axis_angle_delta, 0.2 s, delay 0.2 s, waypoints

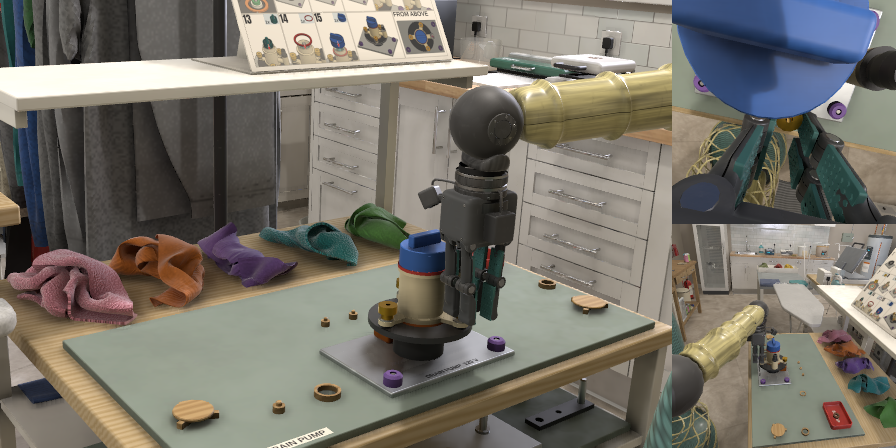R 537 -234 108, 0 -1 -100, -25 -97 0, 22. Camera -42 660 533, 64 -71 -30, -73 -68 3

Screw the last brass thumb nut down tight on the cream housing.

position: 0.2 0.7 0.0; rotation: 0.01 0.00 -1.00 20.5; gripper: 1.6
